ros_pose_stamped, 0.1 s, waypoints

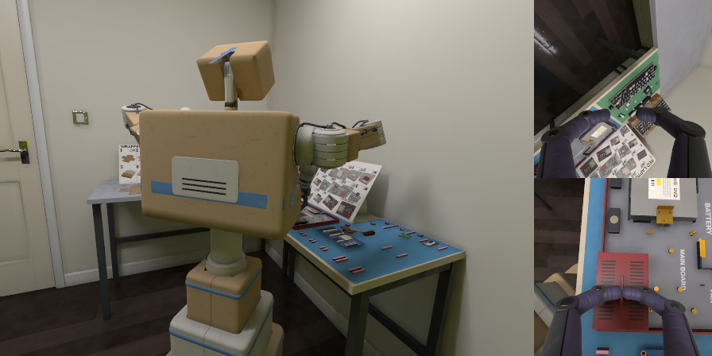R 402 -120 52, 27 27 -92, 70 -71 0, 0, tips 0 -9 130, 0 6 131. L 491 315 213, 62 -17 -76, 77 31 56, 32, tips 0 25 130, 0 -24 130. Base. Camera -626 -338 400, 93 32 -19, 33 -94 4
right_pose: {position: {x: 0.4015, y: -0.1203, z: 0.0518}, orientation: {x: -0.908, y: -0.370, z: -0.180, w: 0.075}}
right_gripper: {position: 0.0000}
right_thumb: {thumb_x: 0.0000, thumb_y: -0.0089, thumb_z: 0.1301}
right_index: {index_x: 0.0000, index_y: 0.0062, index_z: 0.1307}
left_pose: {position: {x: 0.4909, y: 0.3152, z: 0.2128}, orientation: {x: 0.572, y: 0.745, z: 0.131, w: 0.317}}
left_gripper: {position: 0.0321}
left_thumb: {thumb_x: 0.0000, thumb_y: 0.0247, thumb_z: 0.1302}
left_index: {index_x: 0.0000, index_y: -0.0240, index_z: 0.1305}
base: {forward: 0.0000, left: 0.0000, turn_left: 0.000}

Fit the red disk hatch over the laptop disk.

right_pose: {position: {x: 0.4020, y: -0.1196, z: 0.0446}, orientation: {x: -0.909, y: -0.369, z: -0.179, w: 0.073}}
right_gripper: {position: 0.0004}
right_thumb: {thumb_x: 0.0000, thumb_y: -0.0069, thumb_z: 0.1277}
right_index: {index_x: 0.0000, index_y: 0.0022, index_z: 0.1284}
left_pose: {position: {x: 0.4905, y: 0.3151, z: 0.2130}, orientation: {x: 0.575, y: 0.744, z: 0.130, w: 0.314}}
left_gripper: {position: 0.0329}
left_thumb: {thumb_x: 0.0000, thumb_y: 0.0251, thumb_z: 0.1303}
left_index: {index_x: 0.0000, index_y: -0.0244, index_z: 0.1309}
base: {forward: 0.0000, left: -0.0001, turn_left: 0.000}
